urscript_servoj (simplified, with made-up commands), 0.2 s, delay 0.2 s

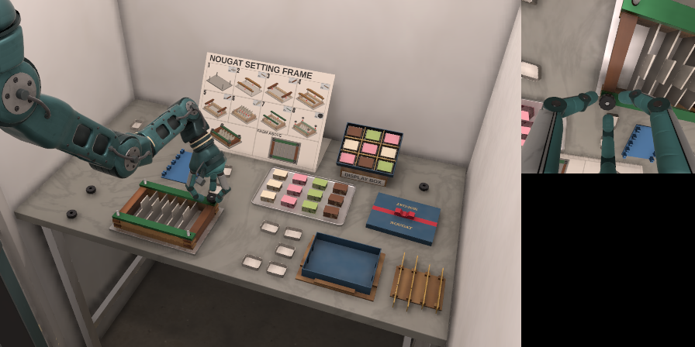R joints -57 32 54 -39 -94 -79, 389 347 78, 0 0 -100, -71 70 0, 38, tips 0 -27 153, 23 14 152, -24 14 152. Torso joints 845. Base. Camera 381 -724 1012, 10 77 -63, 99 -14 0
servoj([-0.9931, 0.5660, 0.9435, -0.6828, -1.6477, -1.3737])
rq_move(190)
set_thumb([0.000, -0.027, 0.153])
set_index([0.023, 0.014, 0.152])
set_middle([-0.024, 0.014, 0.152])
set_torso([0.845])
set_base([0.000, 0.000, 0.0000])

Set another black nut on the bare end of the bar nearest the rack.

servoj([-1.0560, 0.5254, 1.0801, -0.6888, -1.7340, -1.4200])
set_thumb([0.000, -0.026, 0.152])
set_index([0.024, 0.014, 0.153])
set_base([0.000, 0.000, 0.0004])
